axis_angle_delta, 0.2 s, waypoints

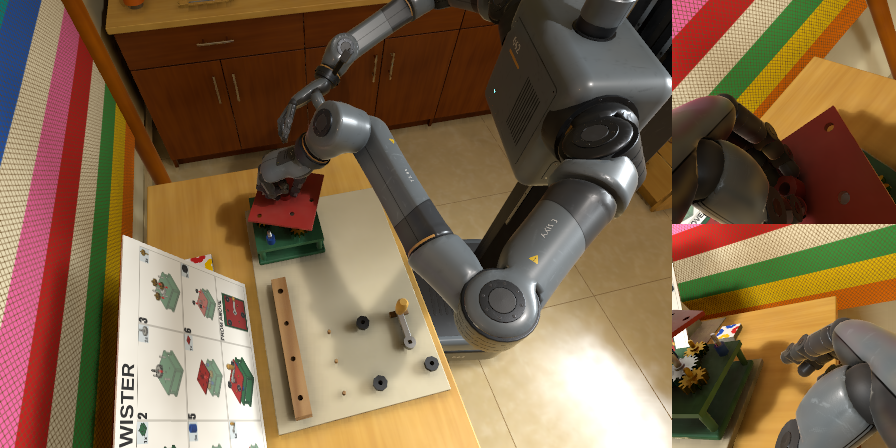R 526 -115 115, -9 80 -60, 100 9 -3, 96, tips 17 -13 122, 29 106 123, 6 107 125, -18 107 121. L 574 105 178, 0 0 -100, -99 11 0, 14, tips 16 -31 124, 25 -61 124, 6 -62 125, -14 -43 56. Base. Camera 508 615 827, -4 -55 -84, -100 4 2

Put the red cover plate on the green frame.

right position: 0.0 0.0 0.0
left position: 0.6 -0.4 -0.2; rotation: 0.00 0.00 1.00 8.5; gripper: 0.0; thumb: 0.2 -2.1 -0.7; index: -0.1 1.0 -0.4; middle: 0.0 1.2 -0.5; ring: 0.0 0.0 0.0
base: 0.0 0.0 0.0
